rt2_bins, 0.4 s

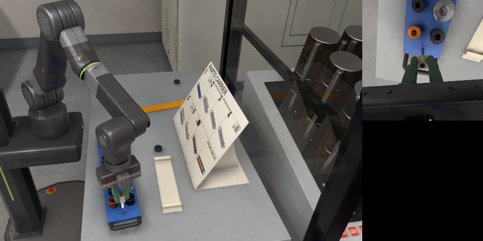R 334 -508 99, 0 0 -100, 94 35 0, 18. Base. Camera 370 -1166 824, 16 80 -58, 98 -18 2

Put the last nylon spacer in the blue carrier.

0 128 128 121 128 128 128 254 128 128 128
